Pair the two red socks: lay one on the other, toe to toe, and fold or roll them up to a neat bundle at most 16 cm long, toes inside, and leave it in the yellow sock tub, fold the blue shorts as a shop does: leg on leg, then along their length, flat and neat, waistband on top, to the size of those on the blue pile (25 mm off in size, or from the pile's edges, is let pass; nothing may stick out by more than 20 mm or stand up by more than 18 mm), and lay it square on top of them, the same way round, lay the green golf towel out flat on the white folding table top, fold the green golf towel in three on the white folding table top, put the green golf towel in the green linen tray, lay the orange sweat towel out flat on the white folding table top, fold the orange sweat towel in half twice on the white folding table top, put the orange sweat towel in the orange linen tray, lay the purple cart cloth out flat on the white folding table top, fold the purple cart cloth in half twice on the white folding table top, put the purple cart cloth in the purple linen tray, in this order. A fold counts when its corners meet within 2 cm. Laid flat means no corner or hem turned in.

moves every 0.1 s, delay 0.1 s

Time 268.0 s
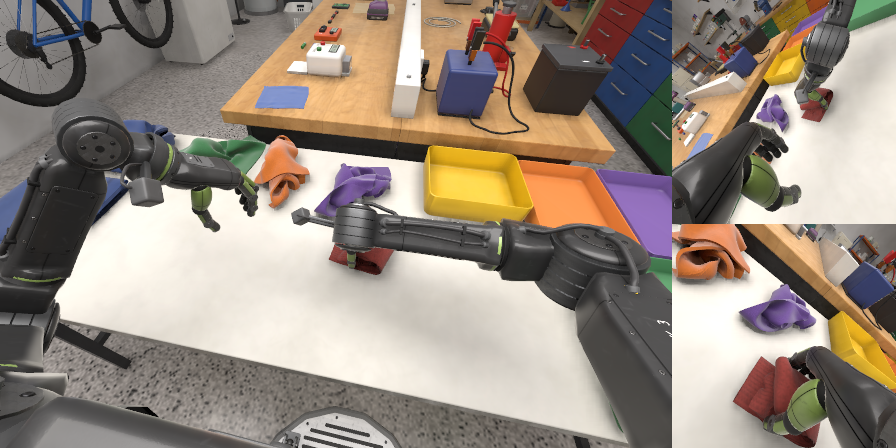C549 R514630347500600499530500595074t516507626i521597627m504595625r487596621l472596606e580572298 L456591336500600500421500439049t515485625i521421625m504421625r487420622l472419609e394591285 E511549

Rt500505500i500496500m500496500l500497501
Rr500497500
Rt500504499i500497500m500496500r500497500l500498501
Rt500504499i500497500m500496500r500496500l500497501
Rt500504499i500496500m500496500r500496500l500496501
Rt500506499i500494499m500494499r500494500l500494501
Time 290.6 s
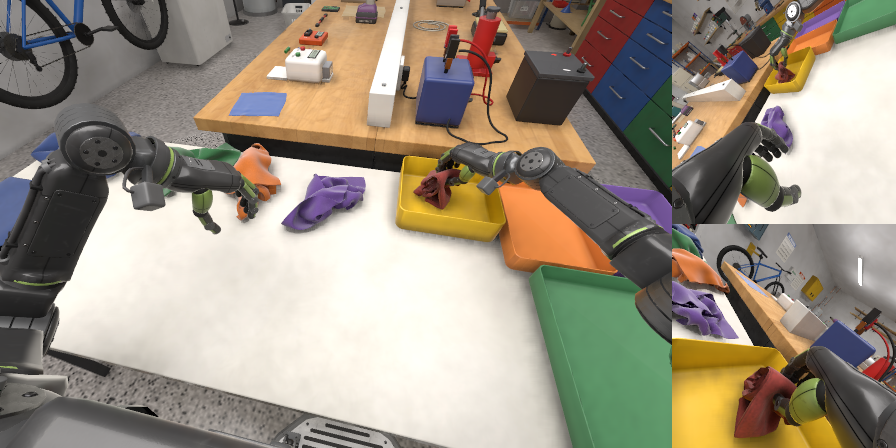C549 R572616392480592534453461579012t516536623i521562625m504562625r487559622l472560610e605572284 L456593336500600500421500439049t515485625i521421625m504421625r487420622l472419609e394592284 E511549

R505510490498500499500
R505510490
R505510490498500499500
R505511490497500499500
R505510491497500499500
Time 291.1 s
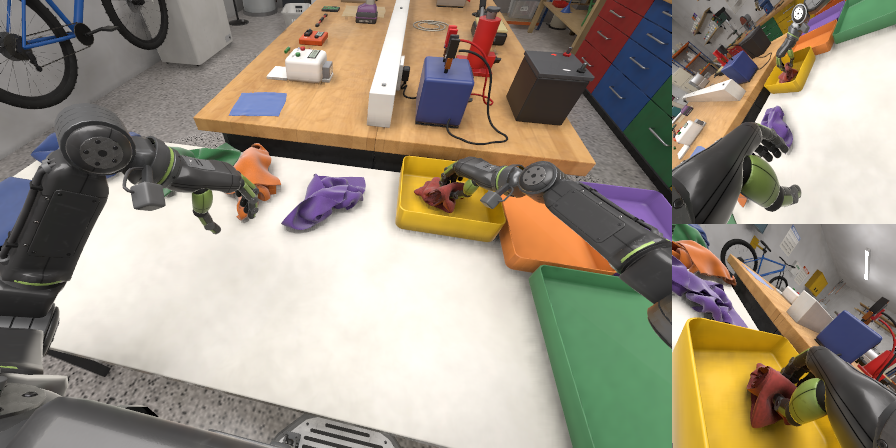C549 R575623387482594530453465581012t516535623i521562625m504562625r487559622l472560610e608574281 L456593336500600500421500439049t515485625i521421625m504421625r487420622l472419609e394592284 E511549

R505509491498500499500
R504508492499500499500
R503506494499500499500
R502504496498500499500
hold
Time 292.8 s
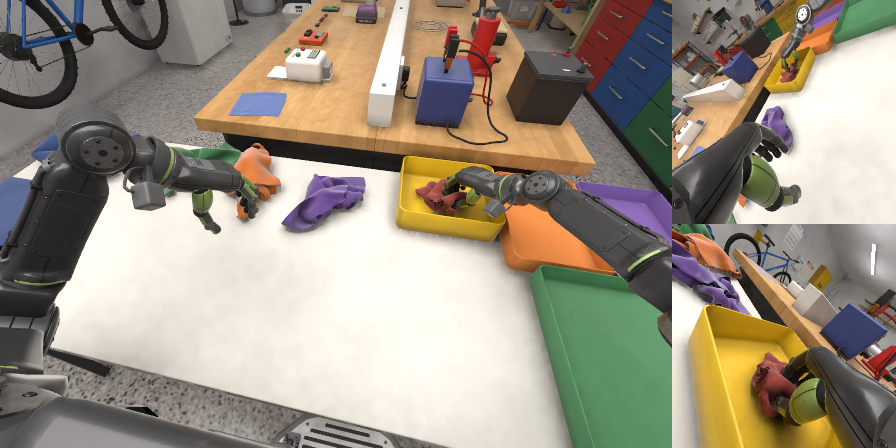C549 R577626383484595528452467581012t516535623i521562625m504562624r487559622l472560610e611574278 L456593336500600500421500439049t515485625i521421625m504421625r487420622l472419609e394592284 E511549

R497481504503500502500i499494499
R497480505504500502500
R496481505504500502500
R496482506504500502500t501509497m500497499l500499500
R495482507504500502500i500494498r500498499
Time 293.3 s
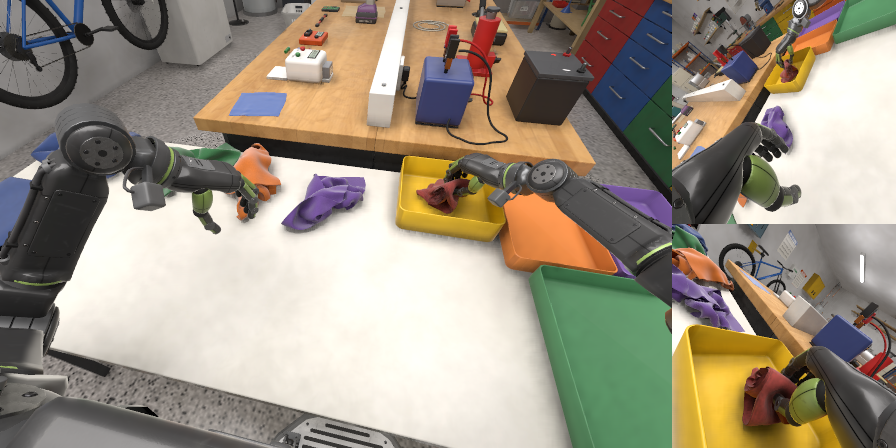C549 R576617386480592534453461579012t516535623i521562625m504562625r487559622l472560610e611573279 L456593336500600500421500439049t515485625i521421625m504421625r487420622l472419609e394592284 E511549

R495481507504500502500
R494481508504500502500
R493481508504500503500r500499500
R492482509504500503500
R492483510504500502500
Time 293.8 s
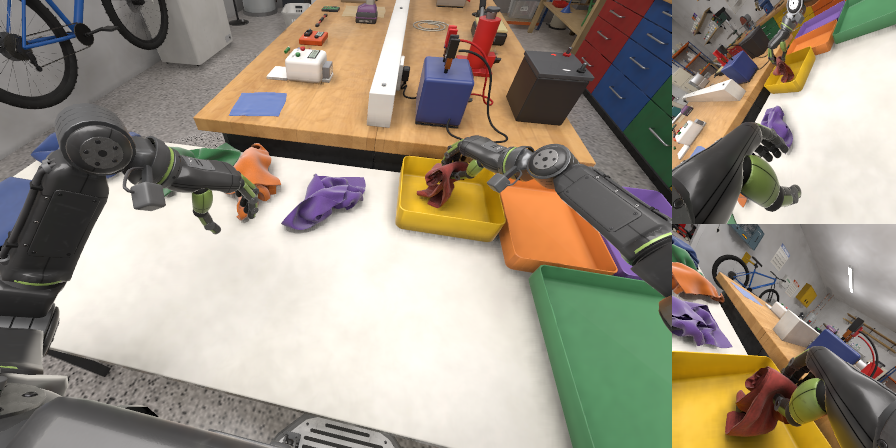C549 R572608391476589540455454576011t516535623i521562625m504562625r487558622l472559610e609571281 L456593336500600500421500439049t515485625i521421625m504421625r487420622l472419609e394592284 E511549

R492485510504500502500
R492488510504500502500
R493492510504501502500
R491496511504500502500
R491501514504500502500
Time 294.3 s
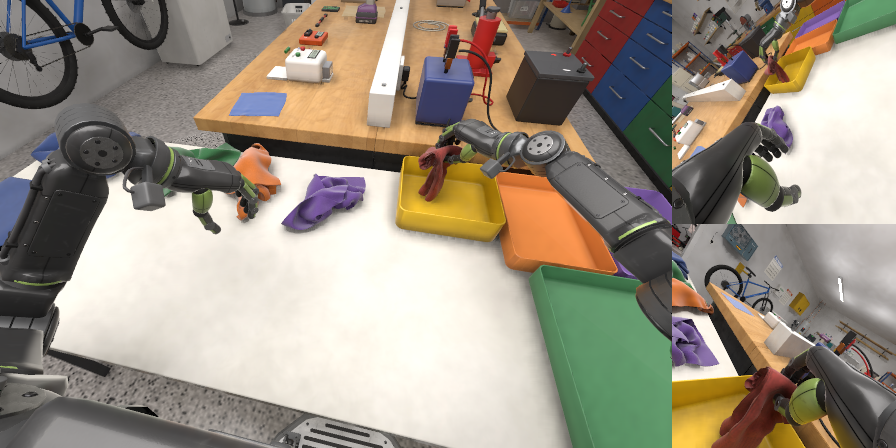C549 R568601398473584546457446573011t516536623i521562625m504562625r487558622l472559610e604572285 L456593336500600500421500439049t515485625i521421625m504421625r487420622l472419609e394592284 E511549

R490505516503500502500
R492508513503500502500
R494510507
R498514501
R502514497501501500500
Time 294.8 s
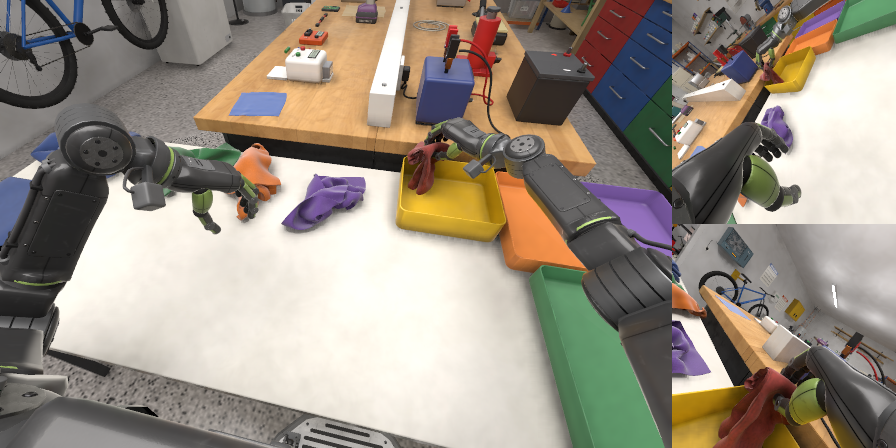C549 R563605405470581550459441570011t516536623i521562625m504562625r487558622l472559610e593576291 L456593336500600500421500439049t515485625i521421625m504421625r487420622l472419609e394592284 E511549

R505512493
R506507490500500500500e511503493
R508504486499500499500e517501490
R511502483
R511501482499500500500
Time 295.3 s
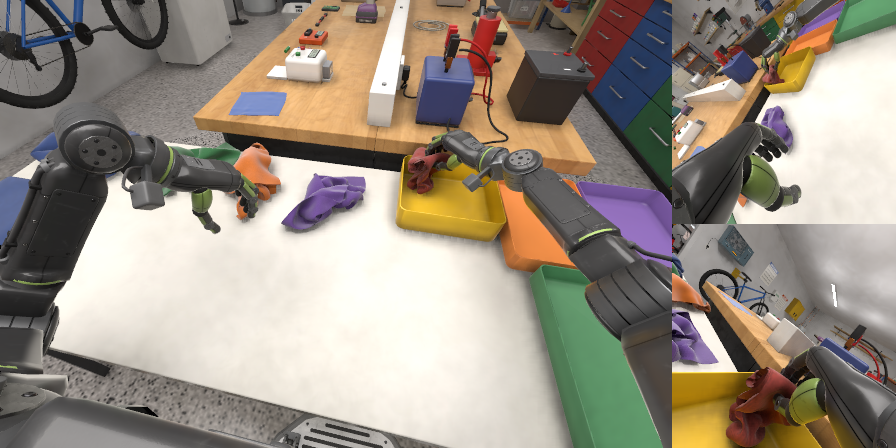C549 R566610402471581550459442570011t516536623i521562625m504562625r487558622l472559610e597578287 L456592336500600500421500439049t515485625i521421625m504421625r487420622l472419609e394592284 E511549

R509501483498500500500
R507499487
R505499491499499499500
R502499495
R501498497500500500500
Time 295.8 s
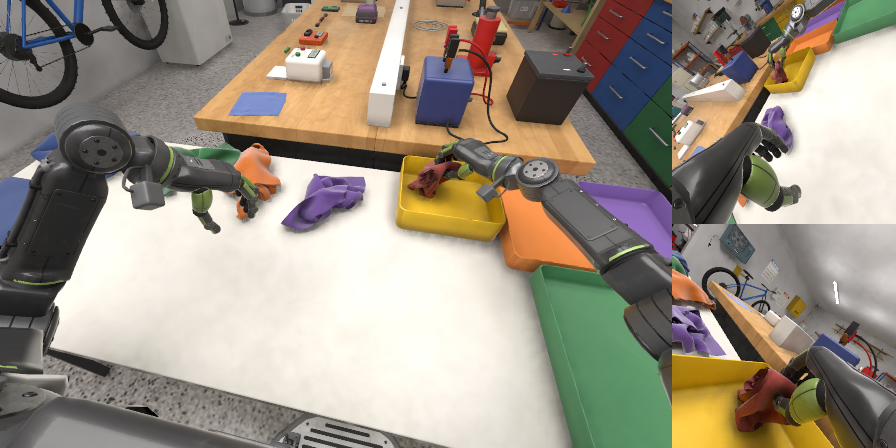C549 R570611395472583548458444571011t516536623i521562625m504562625r487558622l472559610e605579281 L456592336500600500421500439049t515485625i521421625m504421625r487420622l472419609e394592284 E511549

hold
R500499499
hold
hold
hold
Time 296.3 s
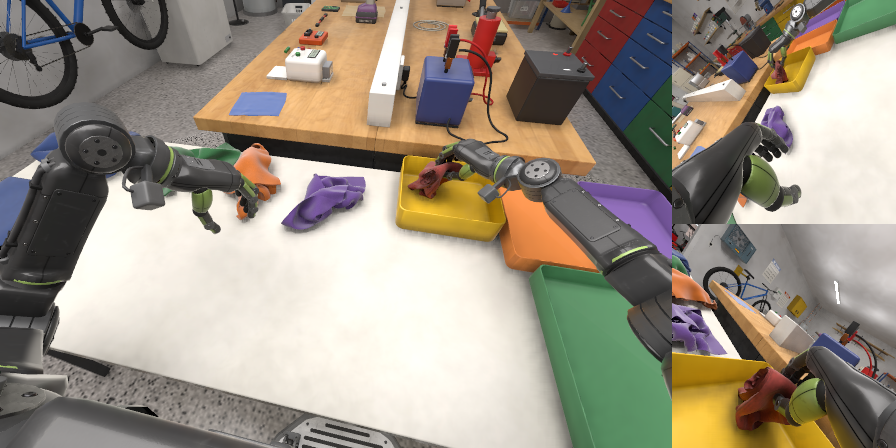C549 R570611394472583548458444571011t516536623i521562625m504562625r487558622l472559610e606579281 L456592336500600500421500439049t515485625i521421625m504421625r487420622l472419609e394592284 E511549

hold
R501499497
R502500495499500499500
R503501494498500499500
R503500494
R503500494499500499500
R502501494
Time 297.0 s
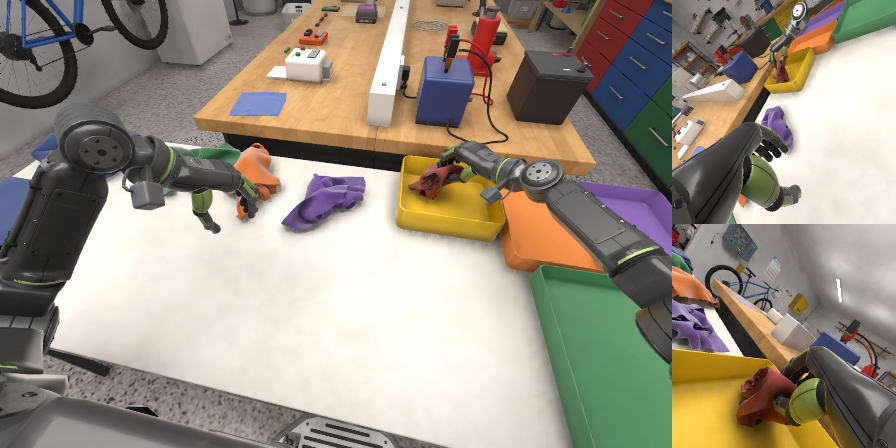C549 R571612392472584547458446572011t516536623i521562625m504562625r487558622l472559610e607578279 L456592336500600500421500439049t515485625i521421625m504421625r487420622l472419609e394592284 E511549

R502500495499500499500
R503501495498500499500
R503500495498499499500
R502501494
R502501495499500500500
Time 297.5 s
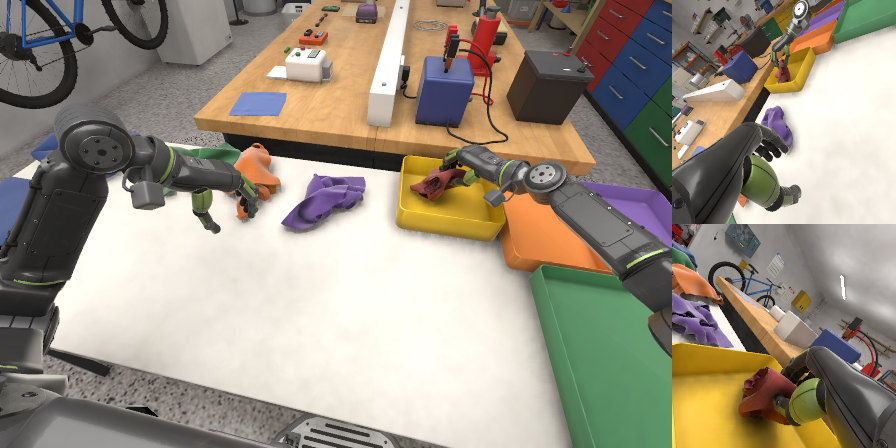C549 R573613390474586544456449574011t516536623i521562625m504562625r487558622l472559610e610577278 L456592336500600500421500439049t515485625i521421625m504421625r487420622l472419609e394592284 E511549

R503501495498500499500
R503501495
R503501495499499499500
R503502495498499499500
R503501495
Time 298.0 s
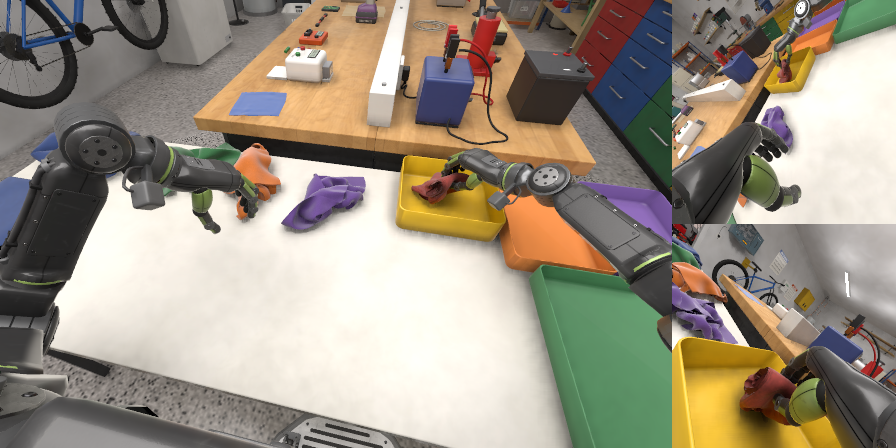C549 R574614388475587542455451575011t516536623i521562625m504562625r487558622l472559610e611577277 L456592336500600500421500439049t515485625i521421625m504421625r487420622l472419609e394592284 E511549

R503501495499500499500
R502502495498500499500
R503501495498499499500
R503502495
R503502496499499499500
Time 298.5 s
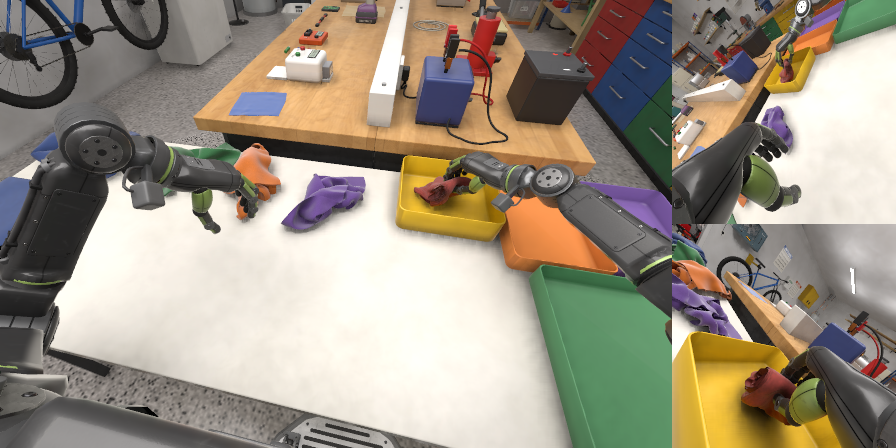C549 R575616385476589538453455576011t516535623i521562625m504562625r487558622l472559610e612576276 L456592336500600500421500439049t515485625i521421625m504421625r487420622l472419609e394592284 E511549

R503502496498499499500
R503502496
R503503495499499499500
R502503496499499499500
R502502496498499499500
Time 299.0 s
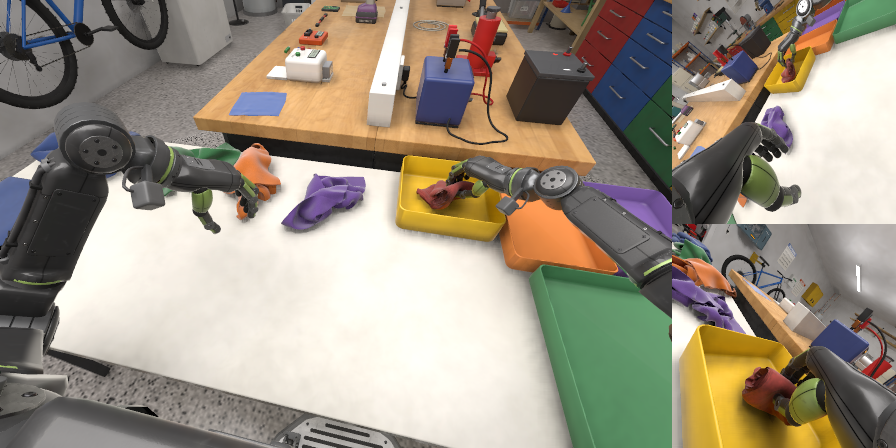C549 R577618383477590536451457576011t516535623i521562625m504562625r487558622l472559610e613576275 L456592336500600500421500439049t515485625i521421625m504421625r487420622l472419609e394592284 E511549

R502502496
R503502496499499499500
R502503496498499499500e501497501
R502503497498499499500e500496502
R502503497499499499500
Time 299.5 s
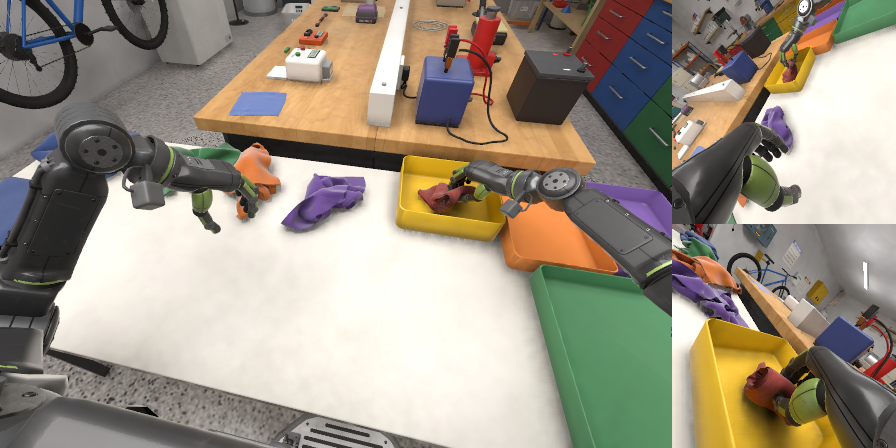C549 R578620382478592533449461576011t516535623i521562625m504562625r487558622l472559610e613575275 L456592336500600500421500439049t515485625i521421625m504421625r487420622l472419609e394592284 E511549

R502502497499499499500
R502503496498499499500
R502503497498499499500
R502504497499499499500
R502504497499499499500
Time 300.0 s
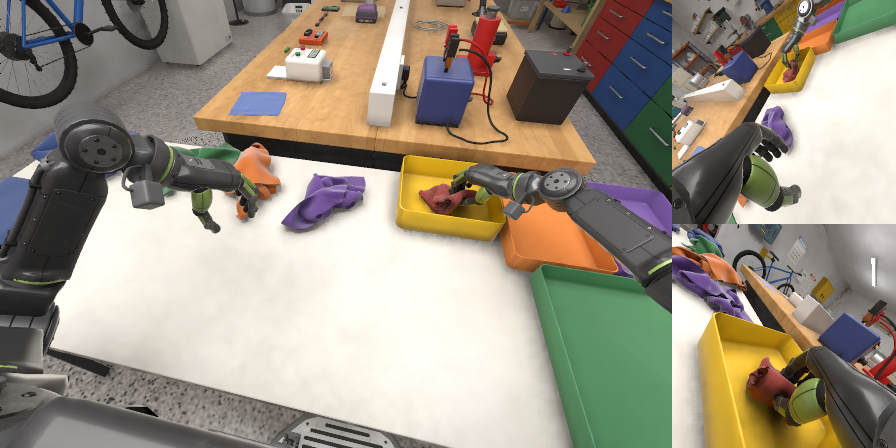C549 R579622380479593529447464577011t516535623i521562625m504562625r487558622l472559610e613575276 L456592336500600500421500439049t515485625i521421625m504421625r487420622l472419609e394592284 E511549

R502504497498499499500
R502503497498499499500
R502503498499499498500
R502504498499499498500
R502504498
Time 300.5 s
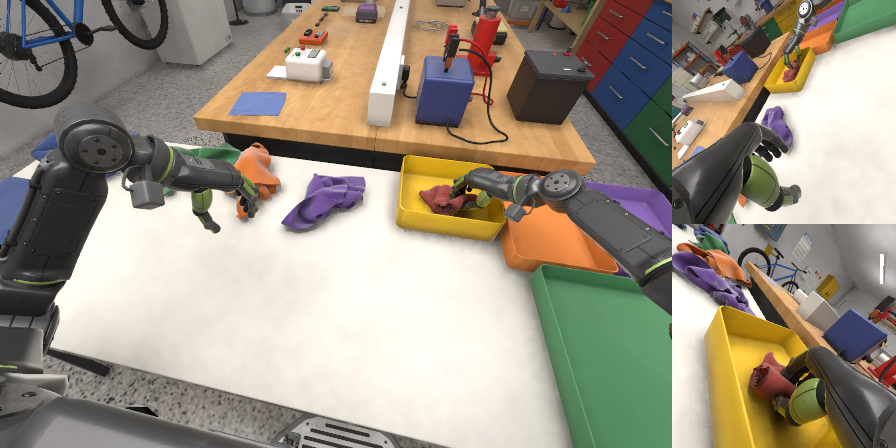C549 R581625379481594527444467576011t516535623i521562625m504562624r487558622l472559610e612576276 L456592336500600500421500439049t515485625i521421625m504421625r487420622l472419609e394592284 E511549

R502503498499500499500
hold
R500500499499500500500
hold
hold
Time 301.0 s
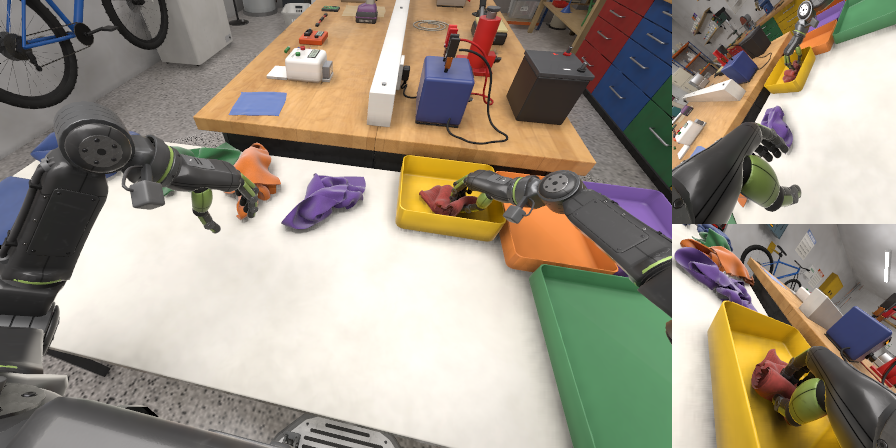C549 R581626379482595525444469577012t516535623i521561625m504561624r487558622l472559610e612576277 L456592336500600500421500439049t515485625i521421625m504421625r487420622l472419609e394592284 E511549

hold
Rt500509498
hold
R501498499t500506498i500497499m500499500r500501500l500502500
Rt500501500i500501500m500502501r500505500l500505500
R501498499501500500500t499486501i500512501m500512501r500512500l501511500
Rt499477501i500520501m500518501r500518500l501519501
R500498499t499484500i500513500m500513500r500512500l500511500
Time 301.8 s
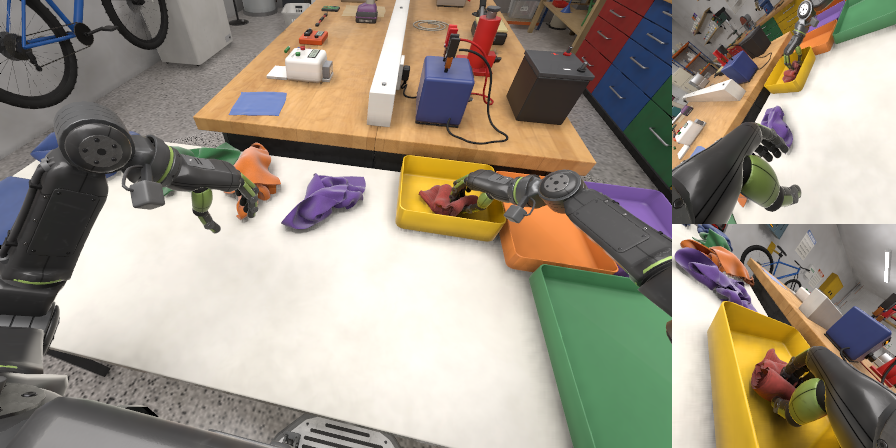C549 R581626379482595525444469576025t515528624i521568626m504568625r487566622l472567610e612576276 L456592336500600500421500439049t515485625i521421625m504421625r487420622l472419609e394592284 E511549

Rt500481500i500517500m500517500r501515500l500519499
R500498499t500485500i500514500m500515500r500518499l500515498
Ri500512500r500514500
Rt500494500r500509499l500506498
Rr500503500l500503499
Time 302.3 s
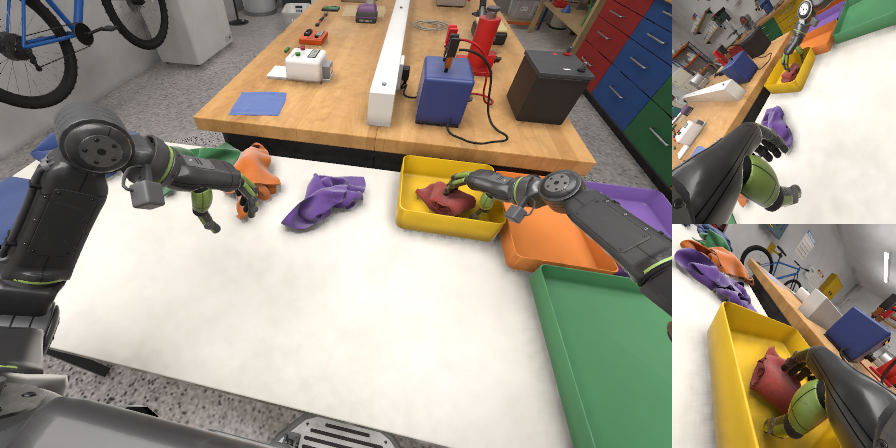C549 R581626379482595525444469576074t515502625i521591626m504591626r487590622l472591609e612576276 L456592336500600500421500439049t515485625i521421625m504421625r487420622l472419609e394592284 E511549

hold
hold
R501494499499500499500
R501489499497500498500
R500483499496500497500
R500480498496500497500
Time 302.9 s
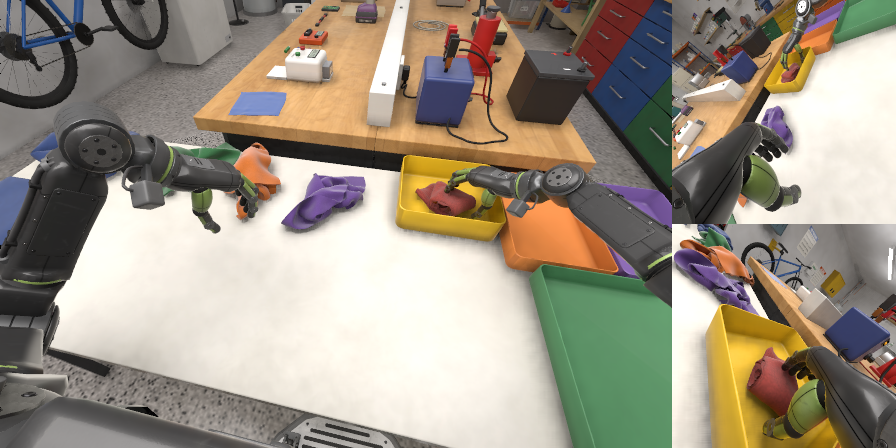C549 R582622379484596522443473578075t515501625i521592626m504592626r487592622l472594608e613572277 L456592336500600500421500439049t515485625i521421625m504421625r487420622l472419609e394592284 E511549

R500477497496500497500
R501476496496500497500
R501475495497500498500e504481501
R501475494498501499500i500501500r500499500
R501475494t501505500i500498500m500499499
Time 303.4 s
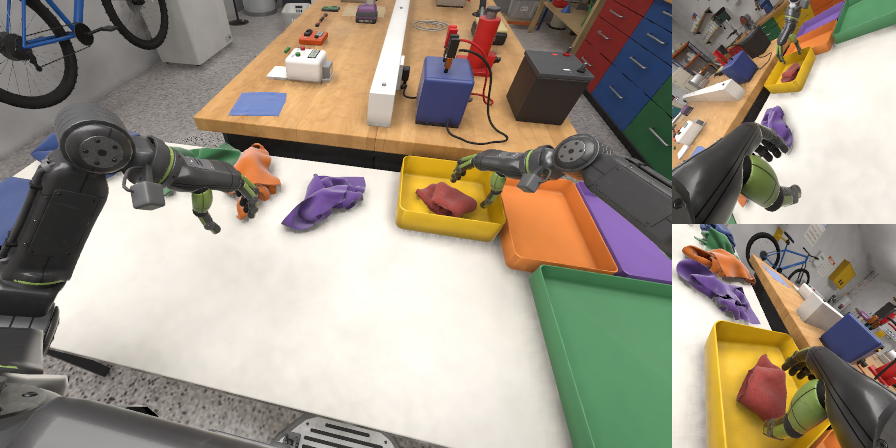C549 R582611377488598516442480579075t515501625i521592626m504592626r487592622l472594608e615565278 L456593336500600500421500439049t515485625i521421625m504421625r487420622l472419609e394592284 E511549

R501477493499501499500t500502500r500498500l500499500
R501477492499502499500t500503500i500498500m500499500r500499500
R501477491499502500500t500499500i500499500m500499501r500499500l500499501
R501479491499502500500t500503500m500499500
R501482492t500499500i500501500m501500500r500499500
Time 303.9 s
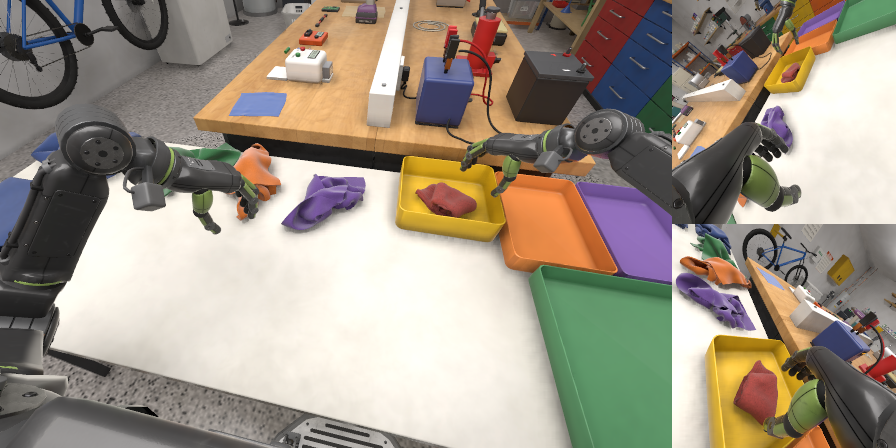C549 R583599373490598515445482581071t515504625i521590626m504590626r488591622l472593608e618558275 L456593336500600500421500439049t515485625i521421625m504421625r487420622l472419609e394592284 E511549

R501488494500501500500t500504500i500499500m500499500
R502491496t500499500
hold
R500498498
hold
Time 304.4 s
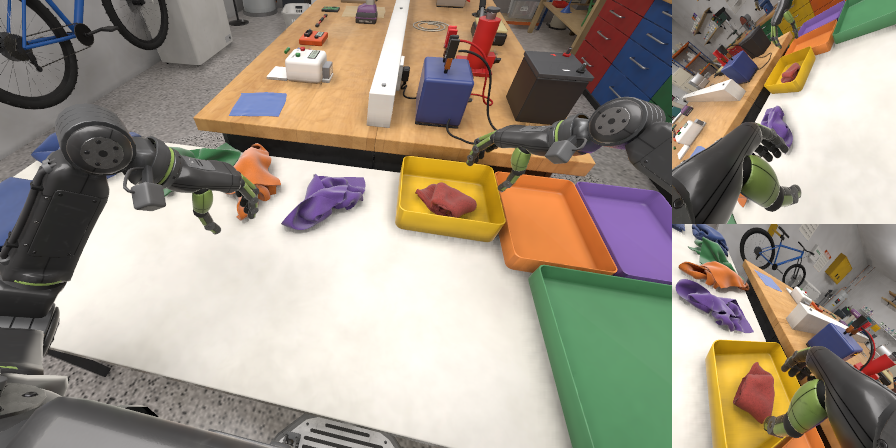C549 R583595371490598515446482582070t515505625i521589626m504589626r488590622l473590609e620556273 L456593336500600500421500439049t515485625i521421625m504421625r487420622l472419609e394592284 E511549

hold
R498498492499501499500l500501500
R497496485499502499500t500505500i500498500m500498500r500499500
R497494477498502499500t500499500i500501500m500500499e511491485
R496493471498503499500t500504500i500498500m500498500r500498500l500499500
R495492467497503498500t500499500i500501500m500500499
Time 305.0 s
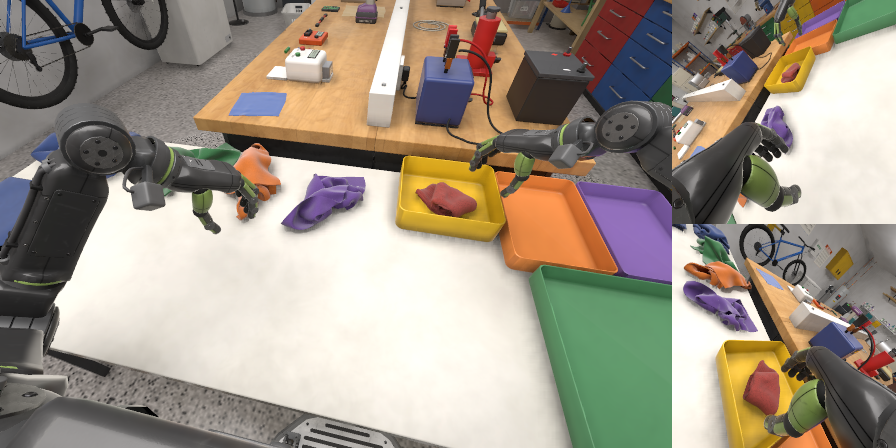C549 R582593364492599513448485584067t515506625i521589626m504588625r488589622l473591609e624553268 L456592336500600500421500439049t515485625i521421625m504421625r487420622l472419609e394592284 E511549

R495492465497503498500t500504500i500498500m500498500r500498500
R495492464497503498500t500499500i500501500m500499500
R494492464496504498500t500504500i500498500r500498500l500499500
R494492464496504498500t500499500i500498500m500499501
R495492464496503499500t500504500i500498500m500499500l500498500
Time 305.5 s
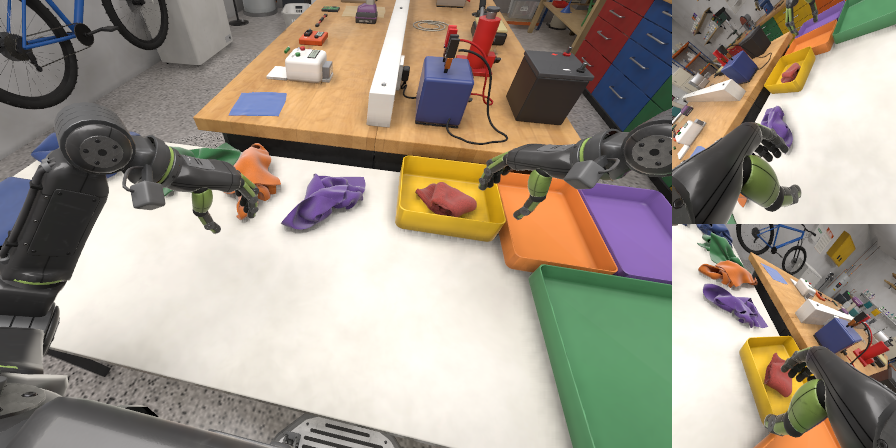C549 R579589345497600508454492588064t515509625i521588626m504587625r488587622l473589609e630549256 L456592336500600500421500439049t515485625i521421625m504421625r487420622l472419609e394592284 E511549

R495492464496503499500t500499500i500498500m500498500r500499500e507492479
R495492465496503498500t500504500r500499500
R495493468497503498500t500499500
R496494473497503499500t500503500i500499500m500499500r500499500
R497495481t500499500
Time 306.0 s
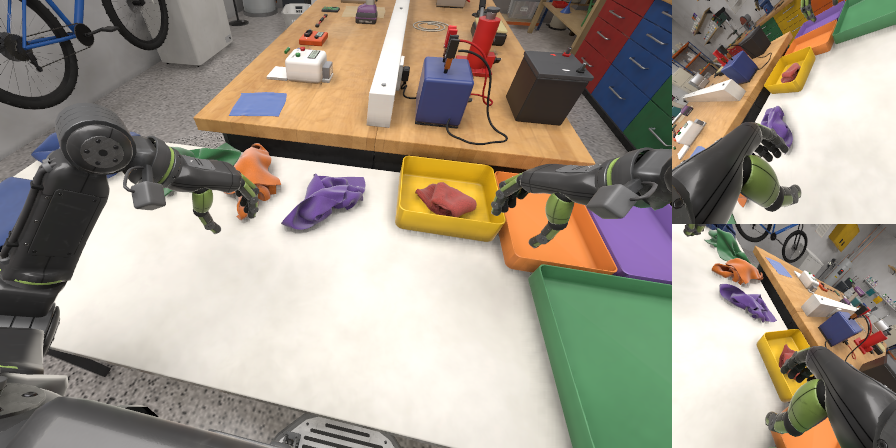C549 R577586326500600502459498591060t515510625i521585626m504585625r488586622l473587609e634546245 L456592336500600500421500439049t515485625i521421625m504421625r487420622l472419609e394592284 E511549

R498496488498501500500
R499498493
R499499497
hold
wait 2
B500503500
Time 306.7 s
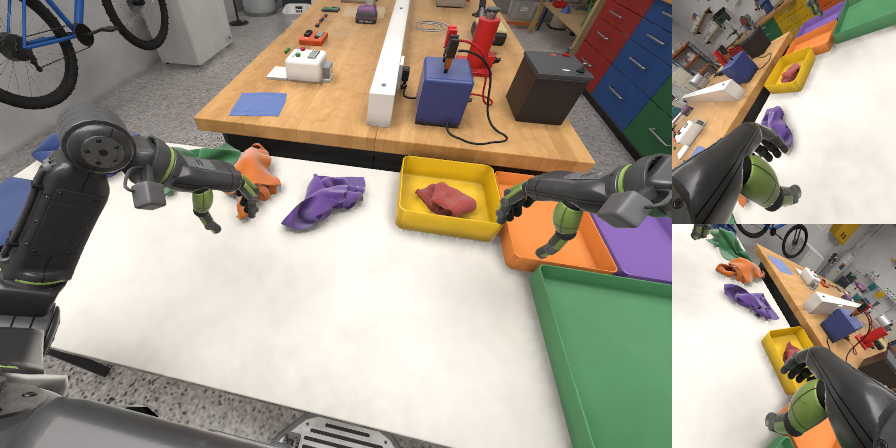C549 R576585322500600500460500592060t515510625i521585626m504585625r488585622l473587609e635546242 L456592337500600500421500439049t515485625i521421625m504421625r487420622l472419609e394592284 E511549

B500508500
B500514500
B499520500
B499526500
B499532500
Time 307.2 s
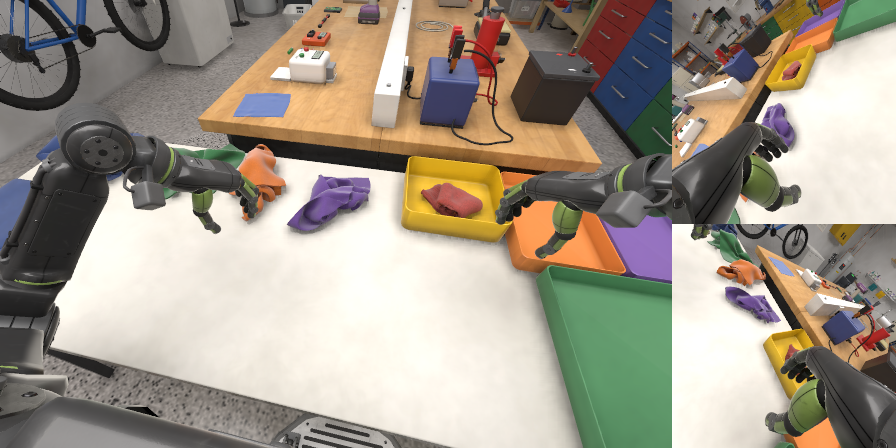C549 R576585322500600500460500592060t515510625i521585626m504585625r488585622l473587609e634546242 L456592337500600500421500439049t515485625i521421625m504421625r487420622l472419609e393592284 E511549

B499537500
B499542500
B498546500
B498550500
B498554500
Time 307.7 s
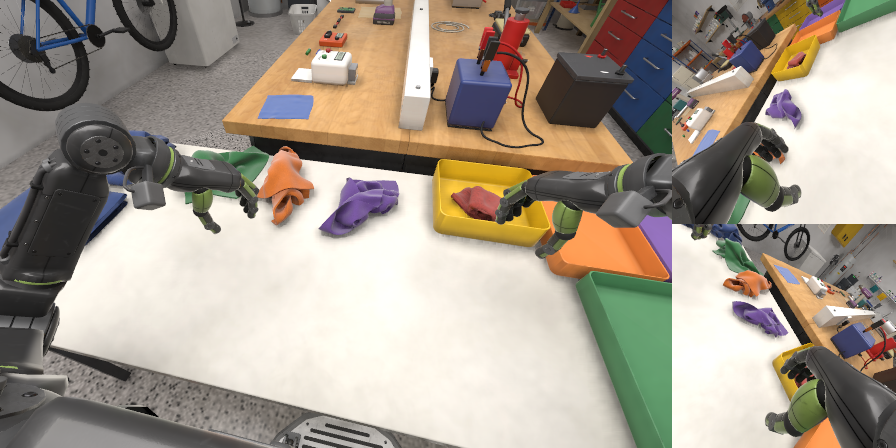C549 R576585322500600500460500592060t515510625i521585626m504585625r488585622l473587609e634546242 L456592337500600500421500439049t515485625i521421625m504421625r487420622l472419609e393592284 E511549

B498558500
B498560500
B499563500
B498565500
B498567500
